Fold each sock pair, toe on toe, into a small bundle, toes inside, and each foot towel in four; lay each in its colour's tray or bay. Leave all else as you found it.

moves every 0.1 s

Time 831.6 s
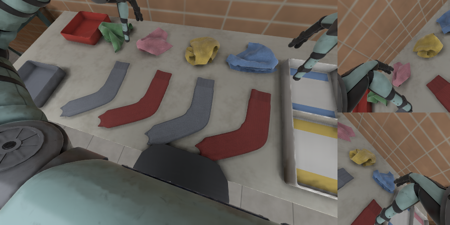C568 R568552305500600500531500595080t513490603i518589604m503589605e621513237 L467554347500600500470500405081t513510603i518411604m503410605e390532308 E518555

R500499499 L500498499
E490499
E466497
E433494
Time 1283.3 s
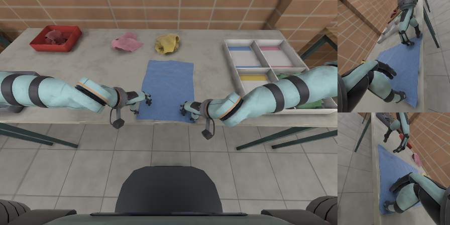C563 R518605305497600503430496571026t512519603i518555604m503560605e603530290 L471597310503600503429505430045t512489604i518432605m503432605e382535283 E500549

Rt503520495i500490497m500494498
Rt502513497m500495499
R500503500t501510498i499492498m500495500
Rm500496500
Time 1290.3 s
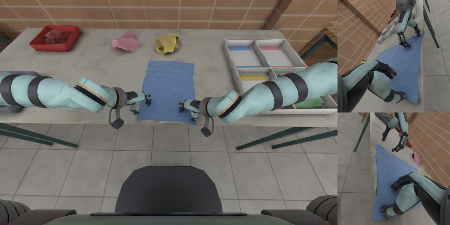C563 R518605307497600503430496571044t512510604i518565605m504568605e602529290 L471597310503600503429505430045t512489604i518432605m503432605e382535283 E500549

Rt501519498i500492499m500494499
Rt501495502i500505501m500501501
Rt501487503i500507501m500502501
Rt501483503i500509501m500503501
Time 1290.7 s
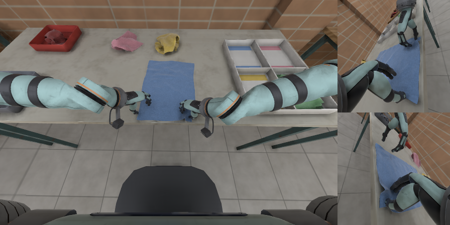C563 R517605307496600504430495571027t513524603i518563605m504565605e602529290 L471597310504600503429505430045t512489604i518432605m503432605e382534283 E500549

Rt500482502i500506500
Rt501480502i500501500
Rt501479502i500499500
Rt501479502i500496500m500498500
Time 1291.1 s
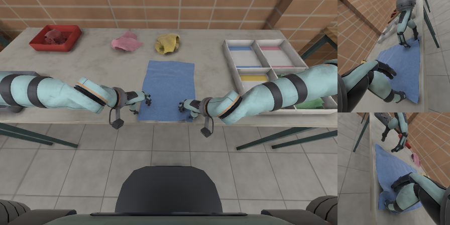C563 R517605307496600504430495571033t513521603i518567606m504566605e602529290 L471597310504600503429505430045t512489604i518432605m503432605e382534283 E500549

Rt501479501
Rt500492501i500496500m500497500
Rt500501500m500499500
Rt501508499i500495499m500498499
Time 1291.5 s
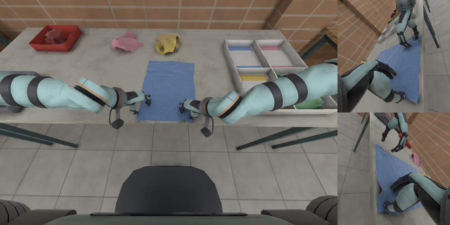C563 R517605307497600504430495571033t512518604i518564606m504564605e602529290 L471597310504600503429505430045t512489604i518432605m503432605e382534283 E500549

Rt501509499i500495499m500497499
Rt501511498i500493498m500496499
Rt501509499
Rt501509499i500494499m500496500
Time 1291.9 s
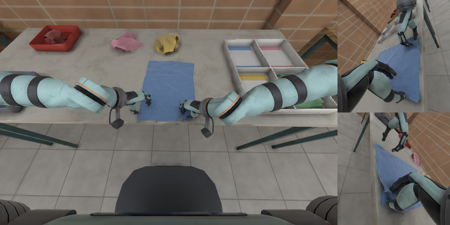C563 R517606307496600504430495571016t513529601i518557604m504560604e602530290 L471597310503600503429505430045t512489604i518432605m503432605e382534283 E500549

Rt501504500i500496500
Rt501505499i500495499m500497500
Rt500502500i500496500
Rt500499501i500499500
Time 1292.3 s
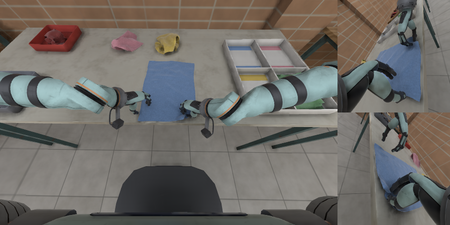C563 R517606307496600505430494571008t513534601i518554604m504556604e603530290 L471597310504600503429505430045t512489604i518432605m503432605e382534283 E500549

Rt500496502i500501501m500500501
Rt500494502
Ri500502501
Rt500493502
Rt500495502i500501501
hold
Rt500500501i500498500m500499500
R501505498t501507498i499494498m500496499
Rt502513495i499489497m500493499
R500504499t502513494i499489496
